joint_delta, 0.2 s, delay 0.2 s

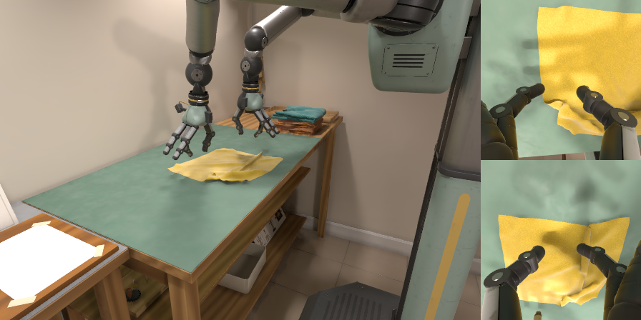R joints 104 11 -122 95 -59 8 -10, 525 -38 912, 5 0 -100, -100 -7 -5, 42, tips 0 -31 145, 23 102 130, 0 29 147, -23 101 130. L joints 101 29 -122 92 -61 4 -130, 588 188 904, 10 0 -99, -21 -98 -2, 42, tips 0 30 145, 23 -102 129, 0 -29 146, -23 -103 129. Torso joints 773. Base. Camera 42 884 1207, 46 -81 -36, -87 -49 -1

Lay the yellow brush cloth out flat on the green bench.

R508476467450525527326500t500500500i500502499m500500500r500502499 L492480499449505518476501t500500500i500500500m500500501r500501500 B500500500
